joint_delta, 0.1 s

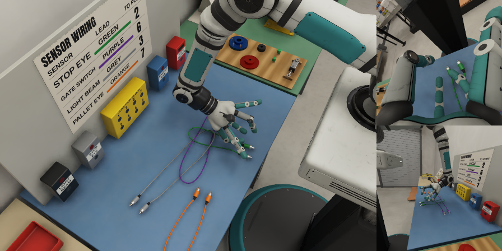R joints -7 64 99 -4 73 -1, 342 20 84, -82 -17 -55, 54 11 -83, 45, tips 0 -29 145, 110 -36 132, 18 25 146, -18 25 146, -110 -36 132. Torso joints 830. Base. Camera 207 618 958, 30 -49 -82, -86 -51 -1

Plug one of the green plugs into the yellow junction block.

R503509510504456499496t500504499i502500498m498497499r502497499l498500498 B500500500
